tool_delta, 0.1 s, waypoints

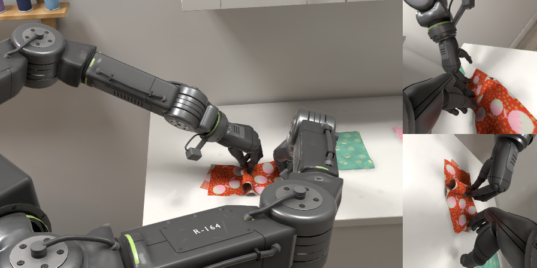R 164 737 852, 35 93 10, -56 12 82, 51, tips 2 6 103, 18 70 106, 3 70 105, -10 70 102, -23 71 92. L 64 731 884, 12 97 20, -99 12 4, 0, tips 12 -36 105, 21 -44 106, 3 -45 106, -10 -38 103, -23 -39 92. Camera 1606, -3 59 81, 100 4 0

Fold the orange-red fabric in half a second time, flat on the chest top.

R501499502500500500502t500500500i500505497m500500500r500499500l500500500 L500500500499499500501t503479492i496511496m501508496r500499500l500500500
